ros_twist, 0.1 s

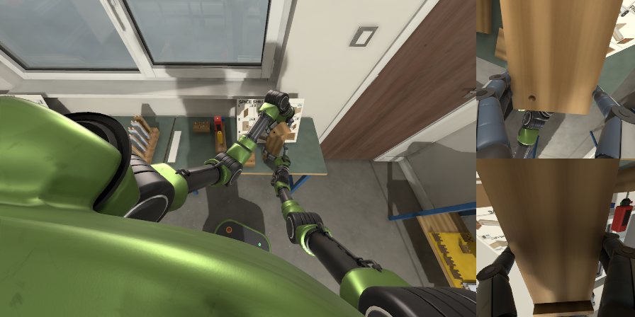R 663 34 131, 73 68 2, -68 73 0, 116, tips 0 -68 146, 12 65 147, -12 65 147. L 676 42 277, 4 4 -100, 67 -74 -1, 114, tips 0 62 146, 12 -69 146, -12 -69 146. Base. Camera 91 25 955, 43 19 -88, 40 -92 0

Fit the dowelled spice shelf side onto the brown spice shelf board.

right_twist: {linear: {x: 0.004, y: -0.001, z: -0.004}, angular: {x: 0.00, y: 0.00, z: 0.00}}
right_gripper: {position: 0.101}
right_thumb: {thumb_x: 0.000, thumb_y: 0.000, thumb_z: 0.000}
right_index: {index_x: 0.000, index_y: 0.000, index_z: 0.000}
right_middle: {middle_x: 0.000, middle_y: 0.000, middle_z: 0.000}
left_twist: {linear: {x: 0.006, y: 0.000, z: 0.102}, angular: {x: -0.11, y: 0.12, z: 0.00}}
left_gripper: {position: 0.115}
left_thumb: {thumb_x: 0.000, thumb_y: 0.020, thumb_z: -0.001}
left_index: {index_x: 0.000, index_y: -0.015, index_z: -0.006}
left_middle: {middle_x: 0.000, middle_y: -0.015, middle_z: -0.006}
cmd_vel: {linear: {x: 0.000, y: 0.000}, angular: {z: 0.00}}
